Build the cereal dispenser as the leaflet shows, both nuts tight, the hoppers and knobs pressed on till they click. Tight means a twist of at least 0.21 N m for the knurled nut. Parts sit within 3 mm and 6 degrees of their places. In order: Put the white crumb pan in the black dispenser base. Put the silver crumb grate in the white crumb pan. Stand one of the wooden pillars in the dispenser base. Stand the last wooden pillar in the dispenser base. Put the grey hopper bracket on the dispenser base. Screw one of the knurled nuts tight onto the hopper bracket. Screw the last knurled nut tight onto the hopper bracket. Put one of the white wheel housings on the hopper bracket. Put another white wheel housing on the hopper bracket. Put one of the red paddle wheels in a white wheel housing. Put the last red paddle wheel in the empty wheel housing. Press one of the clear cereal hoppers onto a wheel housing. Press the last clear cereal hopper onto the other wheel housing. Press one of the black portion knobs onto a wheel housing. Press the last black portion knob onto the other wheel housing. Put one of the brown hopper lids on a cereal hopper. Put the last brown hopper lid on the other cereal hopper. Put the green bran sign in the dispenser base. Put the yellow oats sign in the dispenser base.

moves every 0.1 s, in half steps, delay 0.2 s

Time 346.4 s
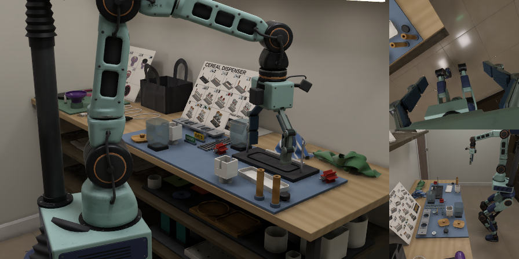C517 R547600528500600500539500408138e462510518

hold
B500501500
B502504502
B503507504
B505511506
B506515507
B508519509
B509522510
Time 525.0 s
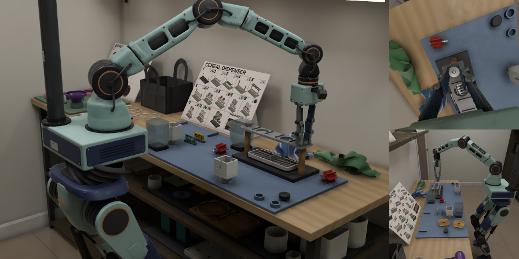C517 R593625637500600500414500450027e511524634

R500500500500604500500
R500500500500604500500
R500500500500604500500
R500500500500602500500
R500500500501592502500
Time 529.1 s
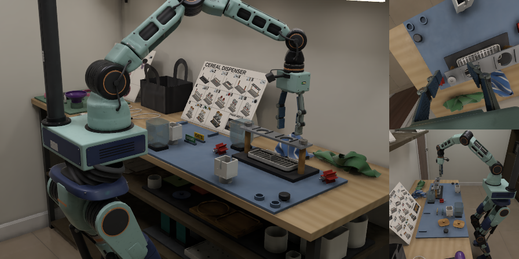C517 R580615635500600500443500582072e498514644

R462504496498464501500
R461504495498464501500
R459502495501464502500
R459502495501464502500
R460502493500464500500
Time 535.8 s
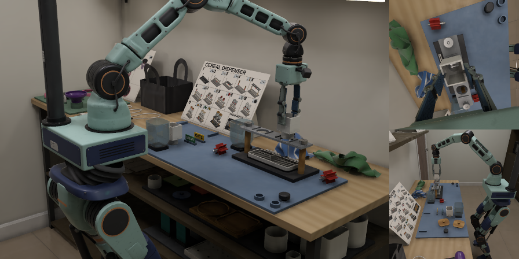C517 R582612651500600500423500437051e500513639

R496502502
R496504502
R496504502
hold
hold
hold
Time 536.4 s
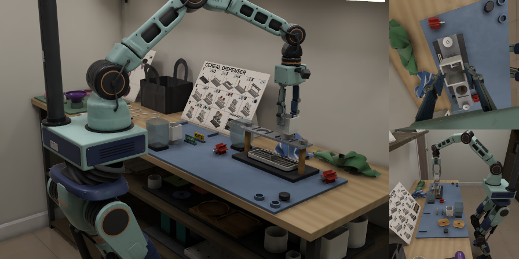C517 R582613651500600500423500437051e499513640

R499502498
R499504498
R499506498
R500506500
R500506500
R499506498
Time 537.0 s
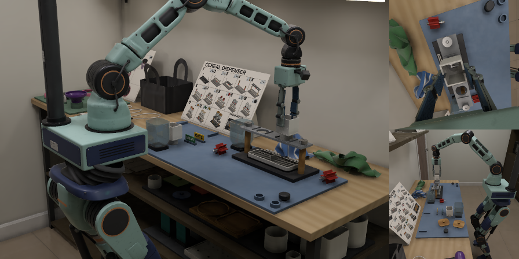C517 R581614651500600500423500437051e499513640

hold
hold
hold
R500506500
R500512500
R500514500499502503500
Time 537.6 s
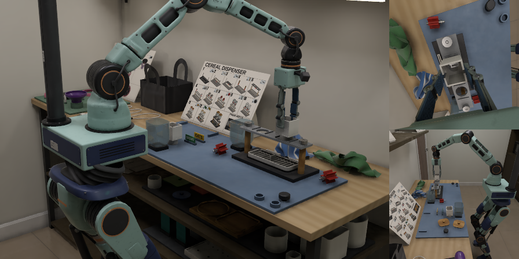C517 R581615651501600500423501437051e500513639

R499514498
R499514498
R497514499
hold
hold
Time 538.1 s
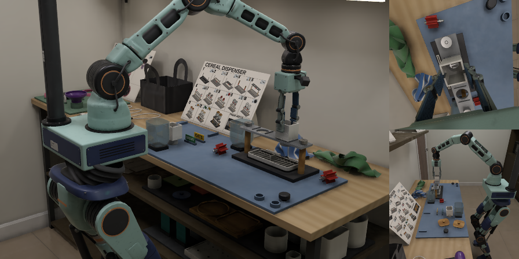C517 R582619651500600500422500437051e501515640

hold
R499504498500500500517
hold
hold
hold
hold
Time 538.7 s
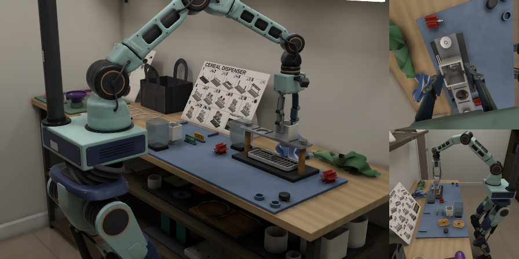C517 R581620651500600500422500437059e501515640

hold
R500482500
R500462500
R497440503500498500500
R490432506500496500508
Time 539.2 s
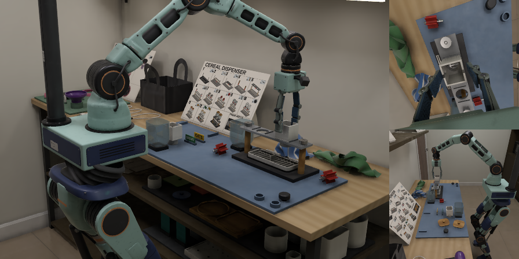C517 R581617651500600500422500437068e501514640

R473446520500488500500
R454472534498478501500
R437490548498470501500
R428500556500466500500
R423506556501466502500
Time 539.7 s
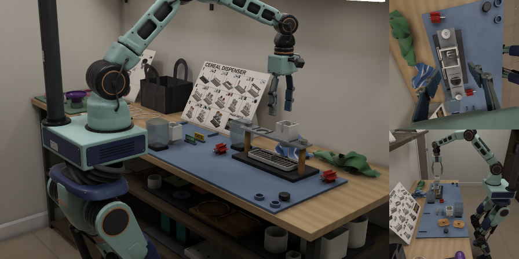C517 R574605656501600500430500428076e493507639

R422510558501464502500
R424510557500464500500
R422510558500464500500
R422508558499464503500
R422508558499466503500
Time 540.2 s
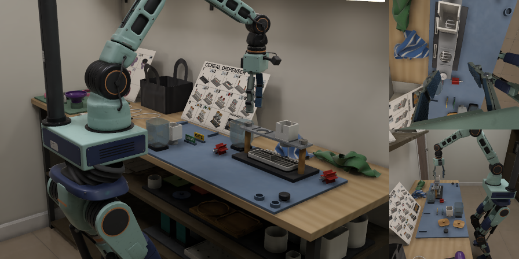C517 R553606671501600500458501409076e481499641

R422510558500466500500
R421510561500464500500
R419508562501464502500
R420506559501466502500
R422506556501466502500
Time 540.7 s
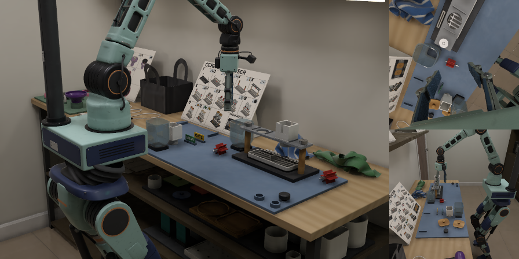C517 R532609687501600500490500400076e471494643

R420508557500464500500
R425510553500464500500
R423512554501464502500
R425516553501464502500
R423520554500464500500
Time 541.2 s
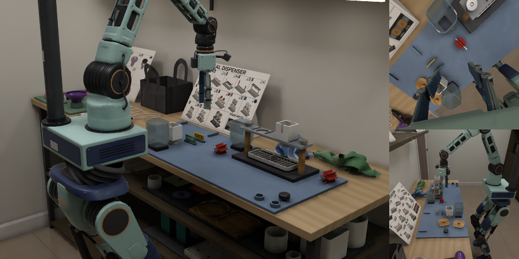C517 R510611702501600500523500403076e464493645

R426526550500464500500
R429532547501464502500
R435540542501464502500
R444542536500466500500
R453544528500474500500
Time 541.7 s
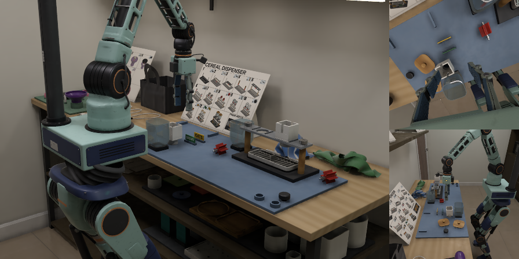C517 R490618715500600500554500416076e460494651

R471542519503484501500
R486548508501492502500
R495552504
R499554503
R500552500502500499500
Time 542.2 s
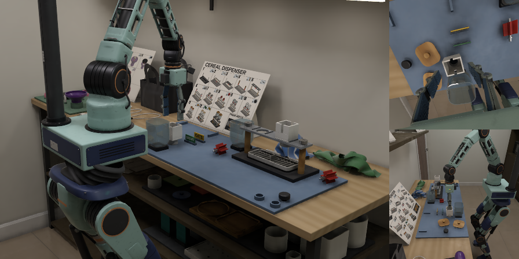C517 R482631721500600499568500427076e461499660

R499544498
R500534500
R500518500
hold
hold
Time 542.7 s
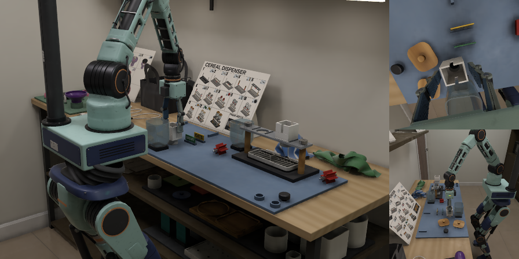C517 R481642721500600500568500427076e464505666

R500500500
R500500500500500500469
hold
R500500500
hold
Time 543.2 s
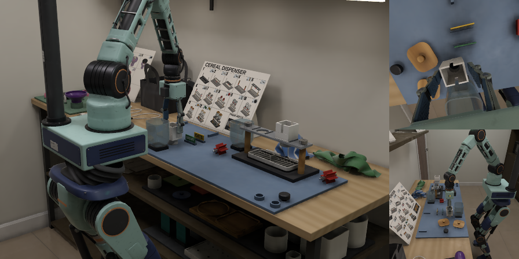C517 R481642721500600500568500427070e464505666

hold
hold
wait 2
R500484500
R502464499
R504448498
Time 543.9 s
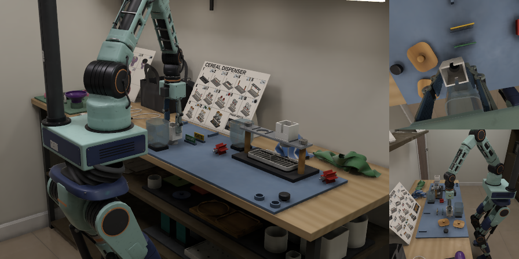C517 R481642721500600500568500427057e464505666

R506438500
R513424501
R520410501
R521406498
R520408496
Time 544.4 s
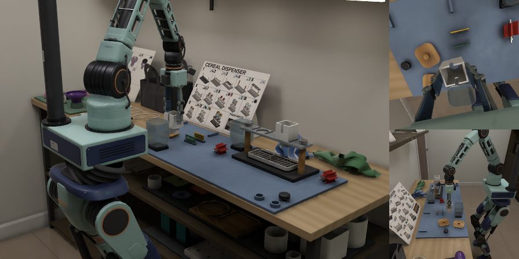C517 R483628721500600501568500427057e461499659

R527420491
R540438481
R558460472
R569482463498502501500
R577494457
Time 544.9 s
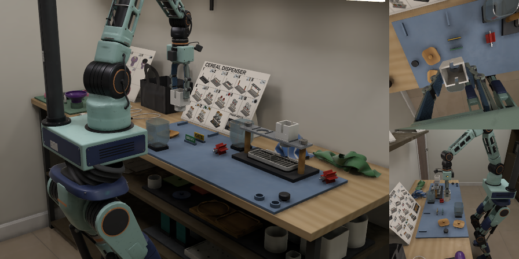C517 R490605719500600500568500427057e459492648

R578500453500502500500
R577502451
R581500449499504498500
R581500451
R581500451
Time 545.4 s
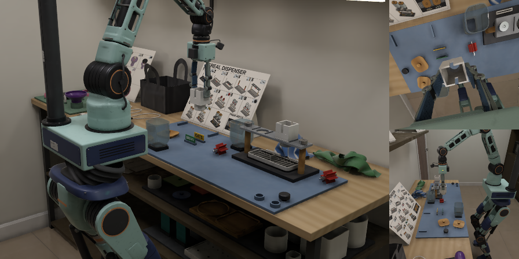C517 R511603707500600500567500426057e465492644

R581500449500502500500
R583500448
R583500448499502498500
R584498448499504498500
R584500446
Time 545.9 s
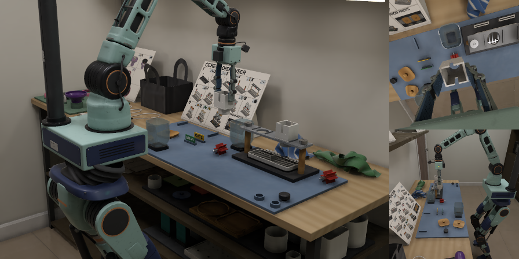C517 R533603694499600500565500424057e474495642

R582504447
R582508447500502500500
R575512452
R556520457501502497500
R533528469
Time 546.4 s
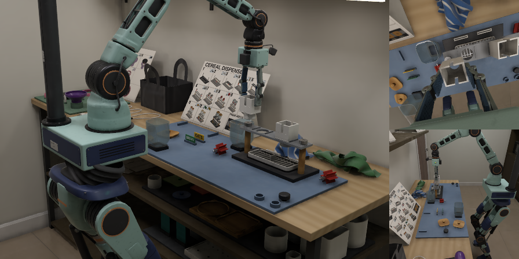C517 R556604680499600500564500423057e485501639

R515526483
R506522493
R501518497
R499514498
R500510500
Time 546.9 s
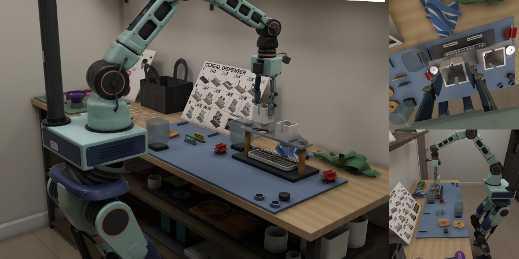C517 R565610672500600500563500422057e491505638

hold
hold
hold
R498502501
R497506503
hold
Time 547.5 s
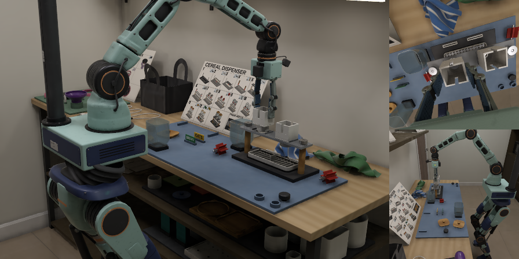C517 R565612672501600500563500422057e492505638

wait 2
R500500500
R500502500
R502504499
R502506499
R501506502
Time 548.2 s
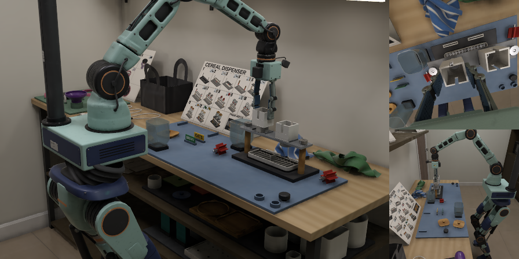C517 R564613673501600500563500422057e492505639

R500506500
hold
R500500500
hold
hold
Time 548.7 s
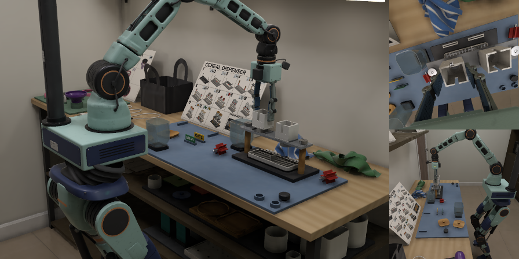C517 R564615673500600500563500422057e493506639

R500506500
R500512500
R500514500
R500512500
R498512501
R498514501
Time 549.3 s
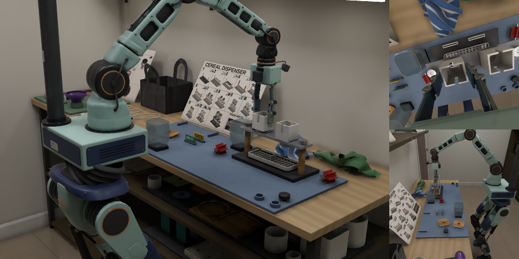C517 R564617673501600500563500422057e493507639

hold
hold
R498502501
hold
R498502501500500500515
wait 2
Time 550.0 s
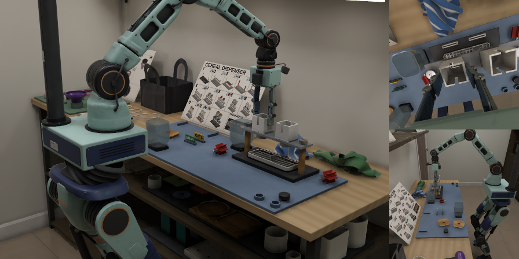C517 R564619673501600500563500422057e494507640

hold
hold
hold
R502482499
R500462500
R498442501500502500500
